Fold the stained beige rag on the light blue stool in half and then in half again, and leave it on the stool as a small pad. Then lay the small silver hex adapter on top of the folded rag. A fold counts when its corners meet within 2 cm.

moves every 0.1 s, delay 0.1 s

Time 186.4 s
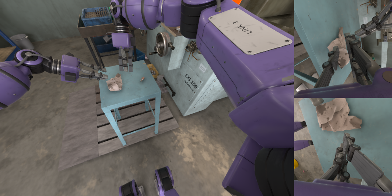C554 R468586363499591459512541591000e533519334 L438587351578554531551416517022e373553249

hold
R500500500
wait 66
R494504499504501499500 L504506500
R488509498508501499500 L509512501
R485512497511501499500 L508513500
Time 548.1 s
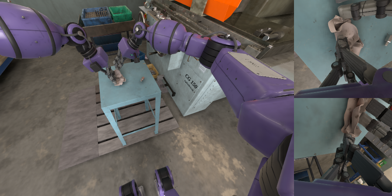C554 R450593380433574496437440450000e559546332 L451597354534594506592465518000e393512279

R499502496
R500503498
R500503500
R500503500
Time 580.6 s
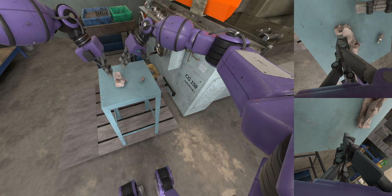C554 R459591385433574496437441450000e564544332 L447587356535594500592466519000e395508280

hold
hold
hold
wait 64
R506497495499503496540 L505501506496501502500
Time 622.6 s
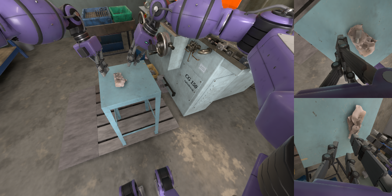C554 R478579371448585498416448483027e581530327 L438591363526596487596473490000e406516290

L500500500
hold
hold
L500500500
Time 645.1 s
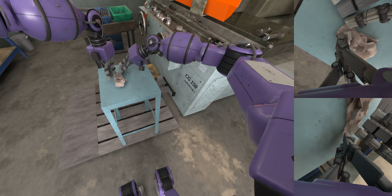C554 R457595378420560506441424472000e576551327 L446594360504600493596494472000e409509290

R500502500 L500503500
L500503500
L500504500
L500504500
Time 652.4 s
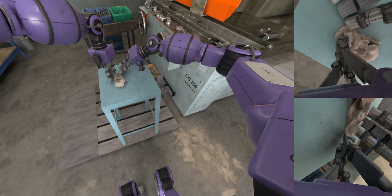C554 R457596378420560506441424473000e576551327 L446596360504600493596494472000e409510291

L500502500
hold
hold
hold
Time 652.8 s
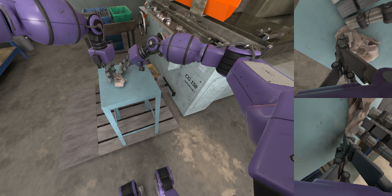C554 R457596378420560506441424473000e576551327 L446596360504600493596494472000e409510291

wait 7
L498502501
L497502501
R500505500 L497502501
L496503501
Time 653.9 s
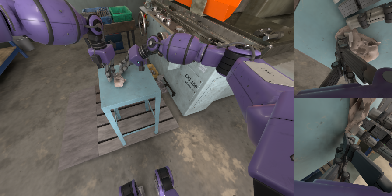C554 R457596378420560506441424473000e576551327 L445596360504600493596494472000e409511291

L496503501
L496502501
L496503501
L496503501
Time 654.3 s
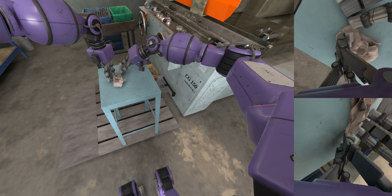C554 R457596378420560506441424473000e576551327 L444596360505600494596494472000e409511291

L496502501
L495503501
hold
hold
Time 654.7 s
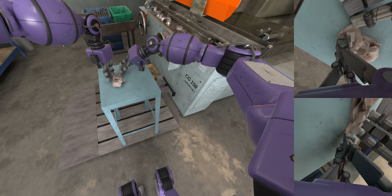C554 R457596378420560506441424473000e576551327 L443597361505600493596494472000e408511291

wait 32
L498503500
L497503501
L496503501
L496503501499500501500
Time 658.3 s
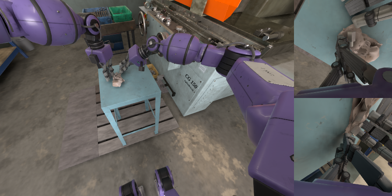C554 R457596378420560506441424473000e576551327 L442597361505600494596494472000e408511290

L496504500
L496504500
L495504500
L495504501
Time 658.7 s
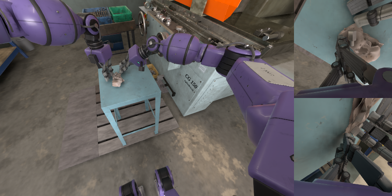C554 R457596378420560506441424473000e576551327 L441597361504600493596494471000e408511290

hold
hold
hold
L498504500
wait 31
L497504500
L496504500
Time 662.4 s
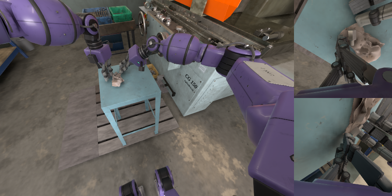C554 R457596378420560506441424473000e576551327 L441597361504600494596494471000e408512290

L495504500
L495504500
L495504500
L495504500
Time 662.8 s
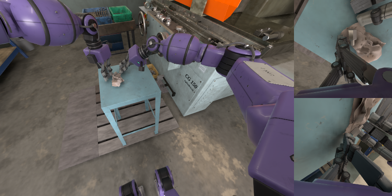C554 R457596378420560506441424473000e576551327 L440597361504600494596494471000e407512290

hold
hold
hold
hold
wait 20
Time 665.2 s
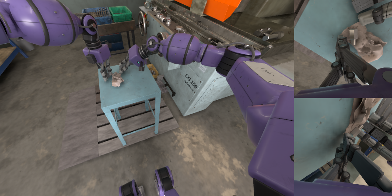C554 R457596378420560506441424473000e576551327 L439597361504600494596494471000e407512290

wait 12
L498502500
L498501499498499501500
L500498499
L502496498
L504494498500499500500
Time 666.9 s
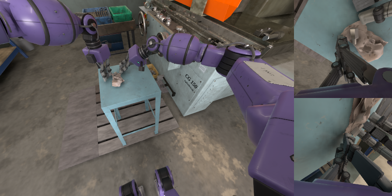C554 R457596378420560506441424473000e576551327 L439596361504600492596494472000e408511290

L504493498
hold
hold
hold
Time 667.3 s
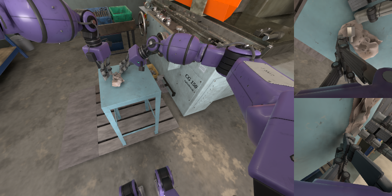C554 R457596378420560506441424473000e576551327 L441594360504600492596494473000e407510290

hold
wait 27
L502501499500503502500
L503502498501506503500
L503503499501506502500
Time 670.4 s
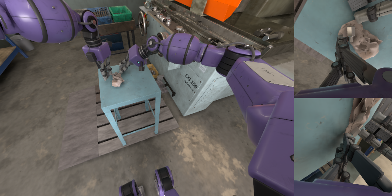C554 R457596378420560506441424473000e576551327 L441594359502600492595496470000e408509290

L501504500500503501500
L501504500
L500504500
L500504500
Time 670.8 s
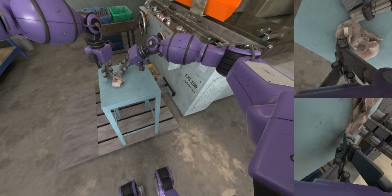C554 R457596378420560506441424473000e576551327 L442595359500600493594498466000e408510290

L500504500
L501503501
hold
hold
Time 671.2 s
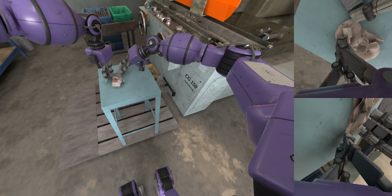C554 R457596378420560506441424473000e576551327 L442596359500600493594498466000e408510290

hold
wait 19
L500503500
L500504500
hold
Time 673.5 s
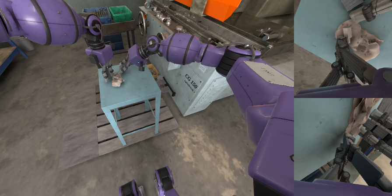C554 R457596378420560506441424473000e576551327 L442596359500600493594498466000e408510290

hold
L499503500
L498503501
L497504501
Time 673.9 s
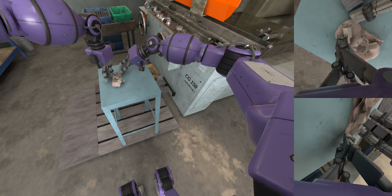C554 R457596378420560506441424473000e576551327 L442596359500600493594497466000e408510290

L497504501
L497504501
L497504502
L496504501
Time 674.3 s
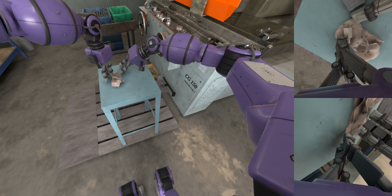C554 R457596378420560506441424473000e576551327 L441596360501600494594497466000e408511290

L497504501
hold
L498504500
hold
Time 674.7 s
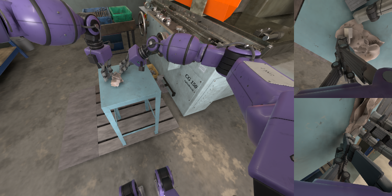C554 R457596378420560506441424473000e576551327 L440596360501600494594497466000e408511290

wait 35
L498504500
L497505500
hold
L496505500
L496506500
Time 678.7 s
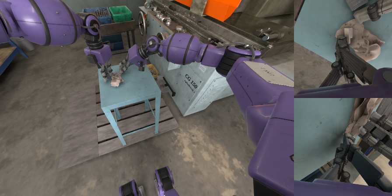C554 R457596378420560506441424473000e576551327 L440596360501600494594497466000e408511290

L496505499
L497504499498499501500
L497503500
L498502500
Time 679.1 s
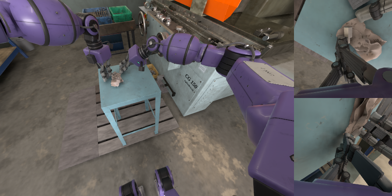C554 R457596378420560506441424473000e576551327 L439596360501600493594497466000e408511290

L498501500499500501500e503495500
R501504500501500498500 L496497500e501495499
R502503501 L495493500e499496499
R503500502 L494491501
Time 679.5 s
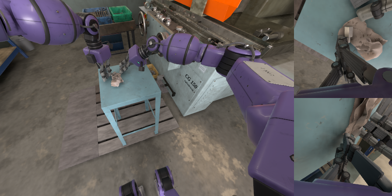C554 R457596378421560506440424473000e576551327 L438595360500600492594498466000e408510290

R505496503 L495490501
R507492504 L497494500
R508489504 L499498500
R509489504
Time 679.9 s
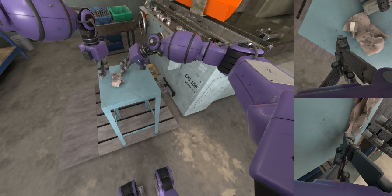C554 R460594379421561506440425472000e578549327 L436592360500600492594498466000e407508289

R508490504
R505494502
hold
R500500500
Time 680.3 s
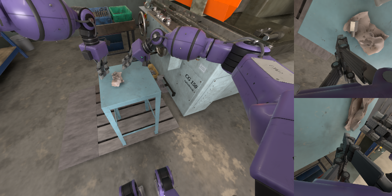C554 R463590380421561506440425472000e579547326 L436592360500600492594498466000e407508289

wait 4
L500499500
hold
hold
hold
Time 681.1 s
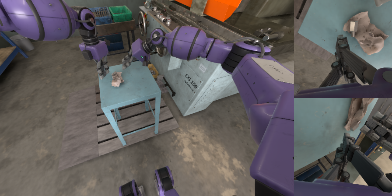C554 R463590380421561506440425472000e579548326 L436592360500600492594498466000e407508289

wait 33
R510492496499500496540 L493492498499497496540
R520482492497500492540 L485482496499493492540
R527473489496500490540 L478475495498490489540
R532470487495501488540 L476472494498489487540
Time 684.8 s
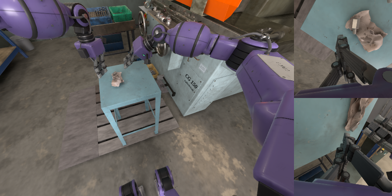C554 R468585378426567505434429474000e584540325 L432587359508599491596490473000e402507285

R534469487494501486540 L475471495497488486540
R533470487494500487540 L476471496497488486540
R527476490495500489536 L480477496498491489534
R520483493497500492500 L485484497499493492500
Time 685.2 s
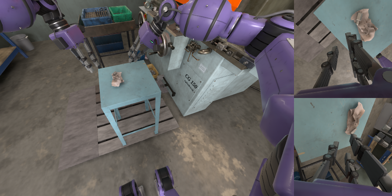C554 R483572373439579500422440480045e589528323 L422575357529595491595470490046e394508279

R510491496498500496500 L493492499
L498498500499499499500
hold
hold
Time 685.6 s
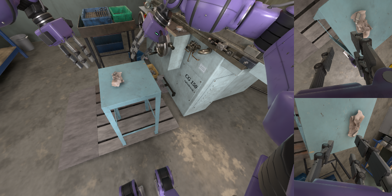C554 R486569371443582499419444482050e589526323 L419571356535593491593465495050e393508278

hold
hold
hold
L500500500
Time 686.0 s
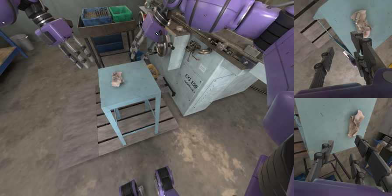C554 R486569371444582498419444482050e589526323 L419571356535593491593465495050e393508278

hold
hold
hold
hold
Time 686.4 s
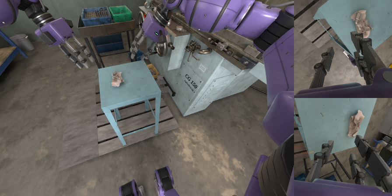C554 R486569371443582498419444482050e589526323 L419571356535593491593465495050e393508278

done
